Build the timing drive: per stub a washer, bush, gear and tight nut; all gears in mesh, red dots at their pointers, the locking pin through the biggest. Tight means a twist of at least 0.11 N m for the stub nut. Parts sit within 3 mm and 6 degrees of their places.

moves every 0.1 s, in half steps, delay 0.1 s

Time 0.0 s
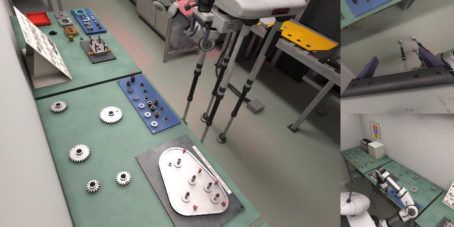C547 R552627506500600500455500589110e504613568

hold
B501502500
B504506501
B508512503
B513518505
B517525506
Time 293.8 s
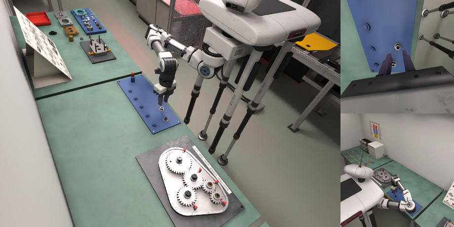C547 R516695450500600499570501571029e497648538

R500508500
hold
hold
hold
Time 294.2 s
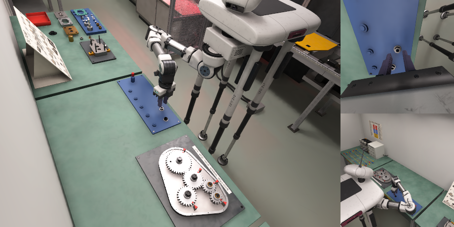C547 R516698451500600500570500572029e497649539

hold
R500506502502496500500
R500516502
R500530502500496500500
R500540502
R500538502500498500500
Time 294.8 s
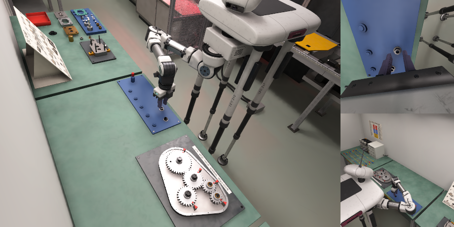C547 R516701451500600500568500573029e497650539

R500526500
hold
hold
R500500500
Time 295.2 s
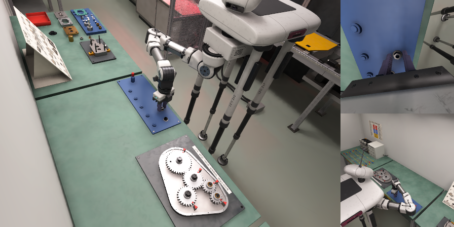C547 R516706451500600500567500574029e496653539

R500500500500500500471
hold
hold
hold
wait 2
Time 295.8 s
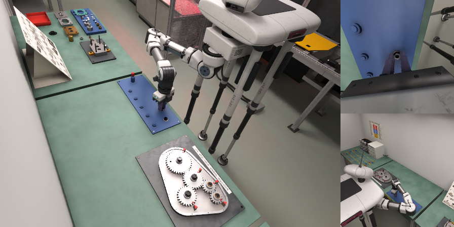C547 R516706451500600500567500574016e496653539

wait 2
R500488498
R503470492500498500500
R514436469500486500500
R527414443500474500500
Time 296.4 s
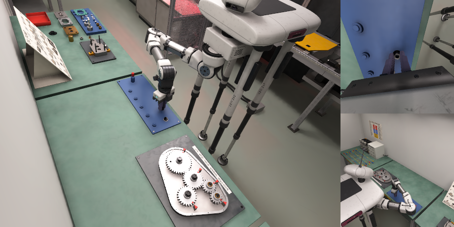C547 R516703450500600500567500575016e495650536

R541416408500458500500
R552436383500446498500
R560464368500440498500
R562486364500440500500
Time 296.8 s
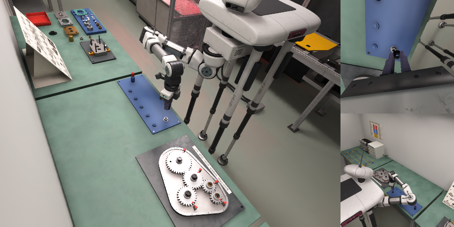C547 R525687431500600501541499591016e488641508

R562498366500438500500
R560502366498438500500
R560502366498438500500
R560502366498438500500
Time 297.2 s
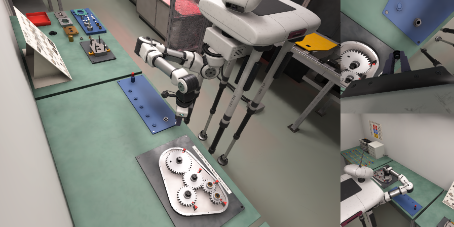C547 R537686405500600501500499600016e489640475

R560502366498438500500
R560502366498440502500
R560504366498440502500
R560502366498438502500
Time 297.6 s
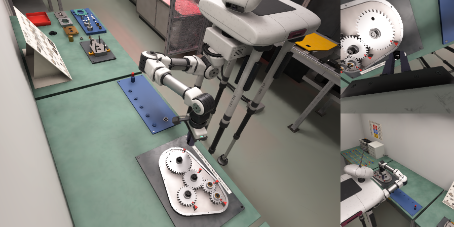C547 R548686382500600501463499593016e496641454

R558502370500440500500
R555502376500442500500
R545506394498452500500
R536510416498460502500
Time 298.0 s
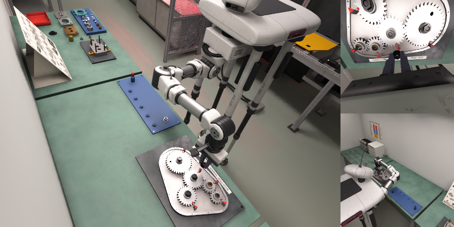C547 R562686353500600501426499567016e517643427

R521514444498474502500
R512514467498484502500
R502512486
R498508496500498500500
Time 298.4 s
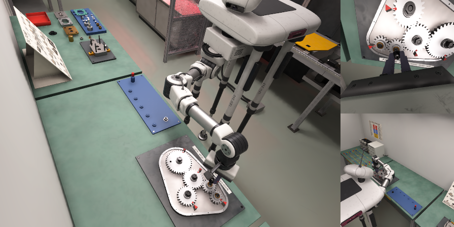C547 R566688343500600500416500554016e524644422

hold
hold
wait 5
R500502500
R498504498498500498500
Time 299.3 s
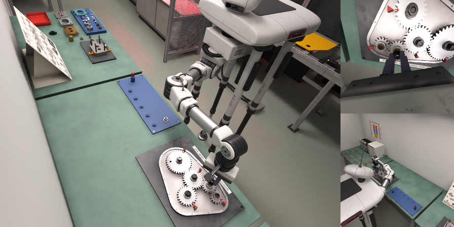C547 R566689343500600500416500554016e524645421

R498508498498500496500
R498508500
R500510500
R500510500
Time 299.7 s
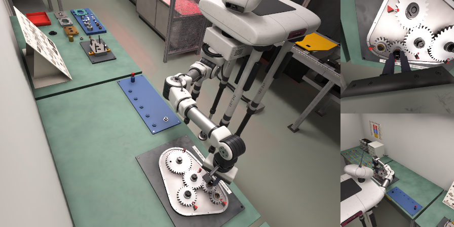C547 R566691342502600499416502553016e523646422

R500510500
R500508500
R500508500
hold
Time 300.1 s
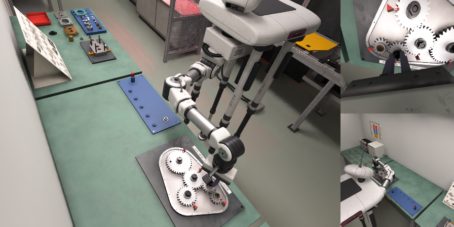C547 R566693343501600500416501553016e523647422

hold
R500502500500550500500
R500502500500600500500
R500502500500628500500
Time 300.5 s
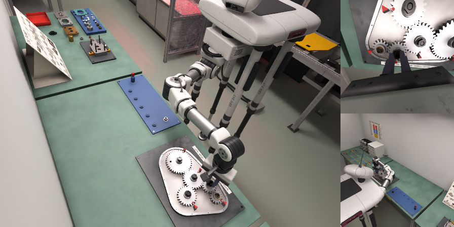C547 R566693343501600499428501570016e523646422

R500502500500628500500
R500502500500630500500
R500500500500630500500
R500500500500630500500
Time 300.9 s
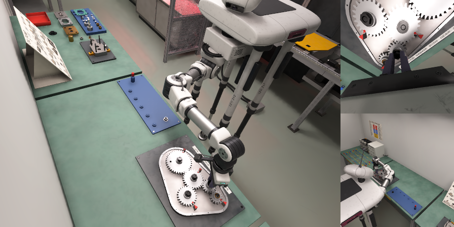C547 R566693343501600500521500598016e523644422

R500500500500628500500
R500500500500628500500
R498500500500630500500
R498500498500630500500
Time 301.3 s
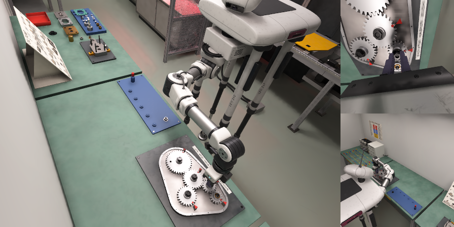C547 R566693343501600500589499546016e524641422

R498498498500630500500
R498498498500628500500
R498498500500630500500
R498498500500630500500e502490500
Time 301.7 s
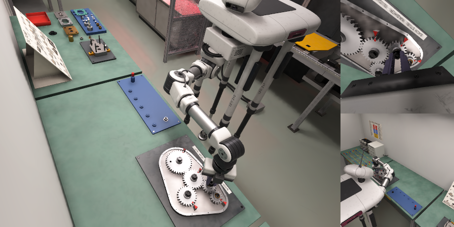C547 R566693343502600500591499460016e524639423

R498498498500630502500
R498498498500630502500
R498498498500630502500
R498498498498630500500
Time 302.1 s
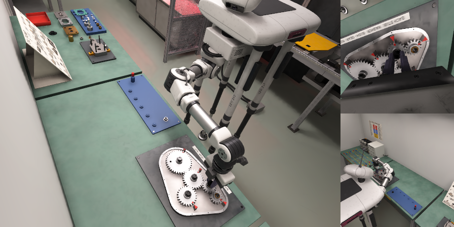C547 R566693343502600500525500403016e525636423

R498498498498628500500
R498498498500628500500
R498498498500622500510
R498498498500582502508
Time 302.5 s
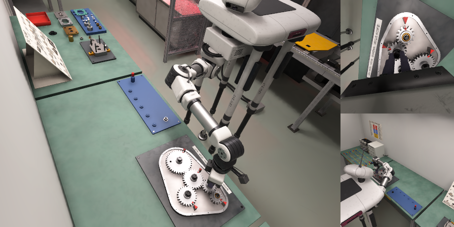C547 R566693343502600500451501413016e525633424

hold
R498498500500506500500
R500500500500492500500
R500498500500452500500
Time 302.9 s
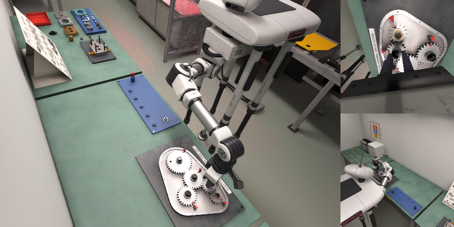C547 R566693342501600500431501427024e526631424

R502498500500406500500
R500498500500380500500
R502500500500374500500
R500500500500374500500
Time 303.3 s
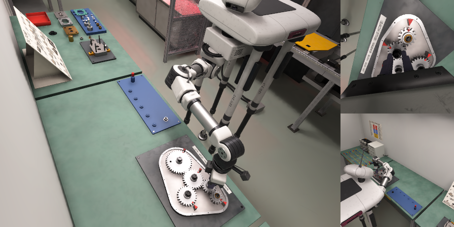C547 R566692342502600500497500400024e525634424

R500502500500374500500
R500502500500374500500
R500500500500372500500
R500500500500372500500
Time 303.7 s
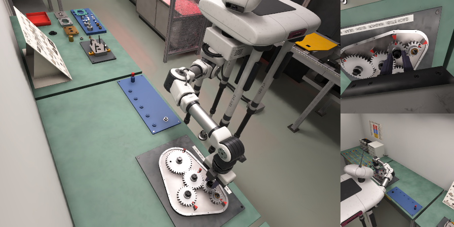C547 R566692342502600500575499434024e524638423

R500500500500374500500
R500500500500374500500
R500500500500374500500
R500500500500374500500
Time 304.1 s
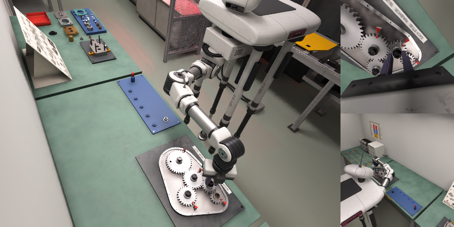C547 R566692342501600500599498515024e524641422

R500500500500374500500
R500502500500374500500
R500502500500374500500
R500500500500374500500
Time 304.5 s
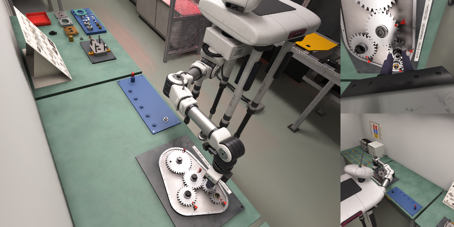C547 R566693342501600500561499579024e524643422

R500500500500374500500
R500500500500374500500
R500500500500374500500
R502500500500374500500
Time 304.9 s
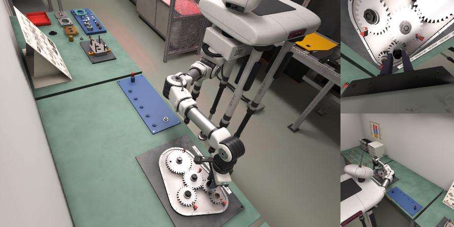C547 R566692342501600500468501595024e523645422

R502500500500374500500
R500500500500374500500
R500500500500382500476
R500500500502422500500
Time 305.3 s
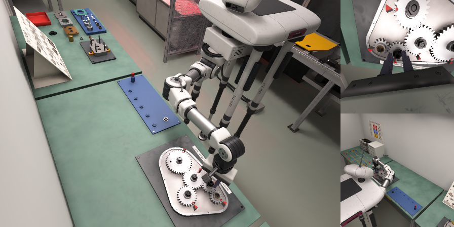C547 R566692342501600499408502538024e523647422

R500500500502466500500
hold
hold
hold
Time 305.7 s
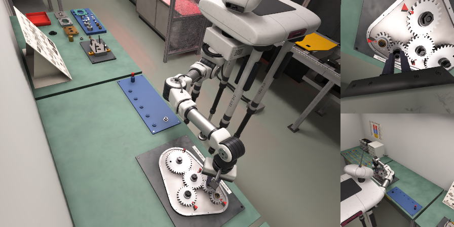C547 R566692342501600500403501524016e523647421

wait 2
R500502500500548500500
R500502500500598500500e498504502
R500502500500624500500
R500502500500626500500
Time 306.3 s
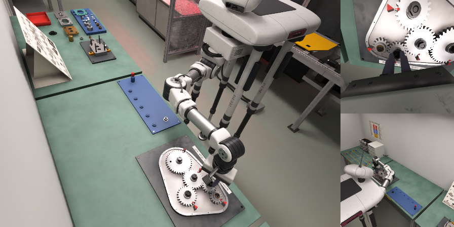C547 R566692342501600500421501562016e523647421

R500502500500626500500
R500500500500626500500
R500500500500626500500
R500500500500628502500
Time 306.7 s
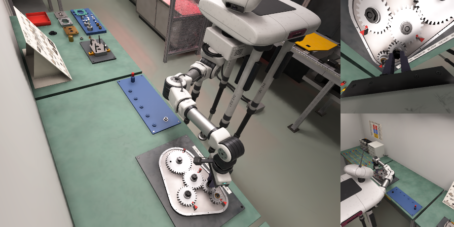C547 R566692343502600500507500600016e523645422

R500500498500628502500
R500500498500626500500
R500500498498626500500
R500500498498626500500
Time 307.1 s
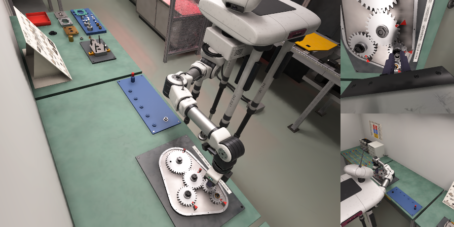C547 R566693343502600500581499558016e523643422

R500500498500626500500
R500500498500626502500
R498500498500628502500
R498500498498628502500
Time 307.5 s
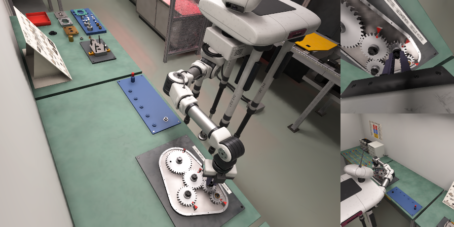C547 R566693343502600500597499475016e524640422

R498500498498626500500
R498500498500626500500
R498500498500626500500
R498500498500626502500
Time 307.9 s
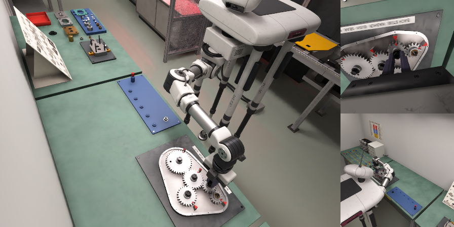C547 R566693343502600500553499415016e524638423

R496500498500626502500
R496500498500628500500
R496498498500628500500
R496498498500620500510
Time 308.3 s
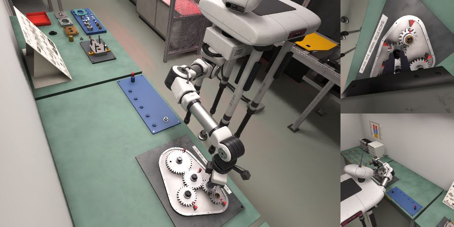C547 R566693343502600500459501409016e525634424

R496498500500578500508
hold
R496498500500506502500
hold
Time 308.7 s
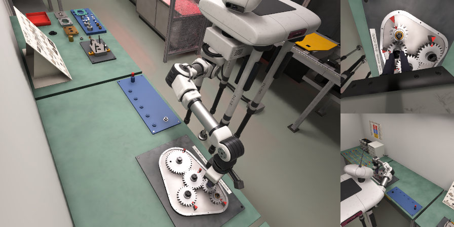C547 R566693342502600500430501429026e526632424

R500500500
R502500500500490500500
R502500500500450500500
R500500500500406500500
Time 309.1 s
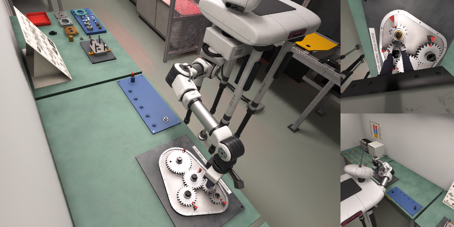C547 R566693342501600500439500421024e526632424

R500502500502380500500
R500502500500376500500
R502500500500374500500
R500500500500374500500
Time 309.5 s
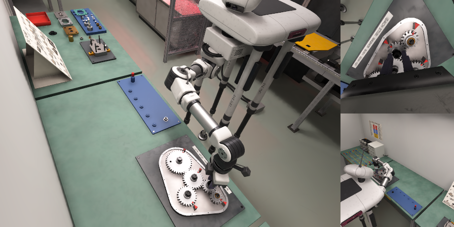C547 R566693342502600500507500400024e525635423

R500500500500374500500
R500502500500374500500
R500500500500374500500
R500500500500374500500
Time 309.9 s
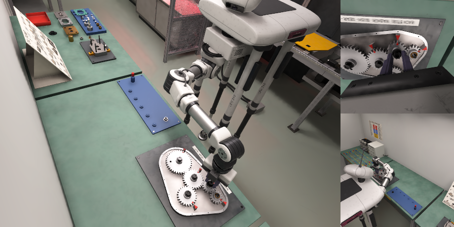C547 R566693342502600500587499451024e524639423

R500500500500374500500
R500502500500374500500
R500500500500374500500
R500500500500372500500
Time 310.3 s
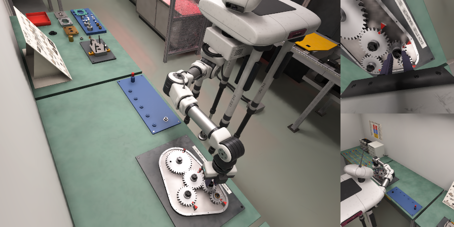C547 R566693342501600500594499535024e524642422

R500500500500372500500
R500500500500374500500
R500500500500374500500
R500500500500374500500
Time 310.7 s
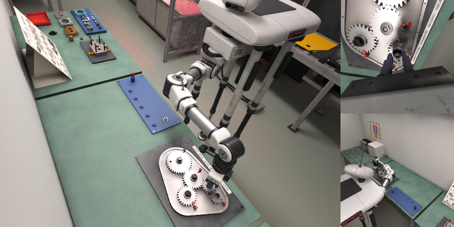C547 R566693342501600500533500594024e523644422

R500500500500374500500
R500500500500374500500
R500502500500374500500
R500502500500374500500
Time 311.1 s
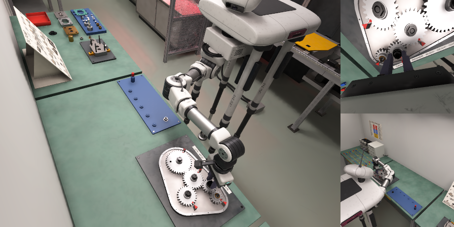C547 R566693342501600500449501586024e523646422

R500500500500374500500
R500500500500382500476
R500500500500422500500
hold
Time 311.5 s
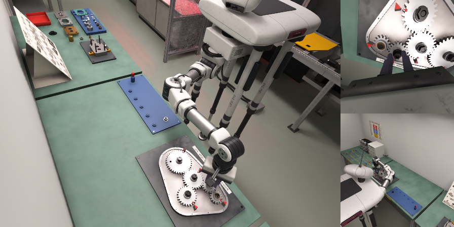C547 R566693342502600499405502531024e523647422

R500500500502494500500
hold
hold
R500500500500550500500
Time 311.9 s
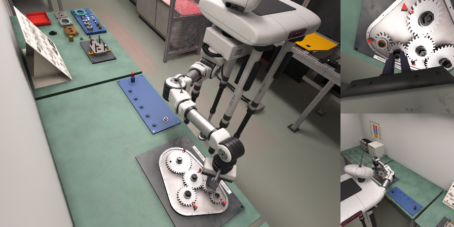C547 R566693342501600500403501525016e523647421

R500500500500598500500e500500500
R500500500500624500500
R500500500500624500500
R500500500500626500500
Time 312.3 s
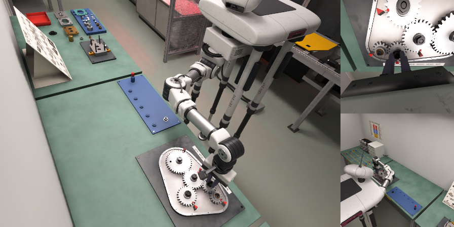C547 R566693342502600500445501584016e523647422

R500500500500626500500
R500500500500626500500
R500500500500626500500
R500500498500628502500
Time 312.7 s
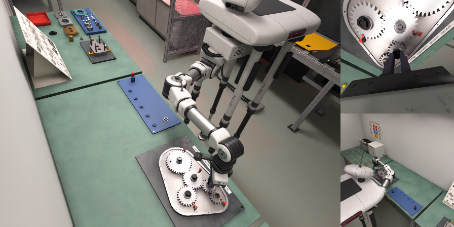C547 R566693343502600500529500596016e523645422

R500500498500626502500
R500500498500626500500
R500500498498626500500
R500498498500628500500
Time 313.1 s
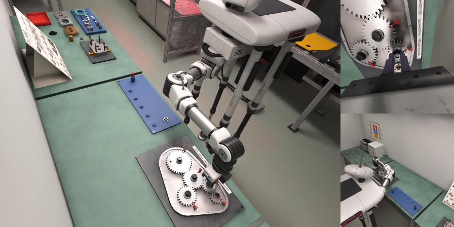C547 R566693343501600500587499549016e523643422

R500498498500626500500
R498498498500626500500
R498498498498626502500
R498498498500628502500
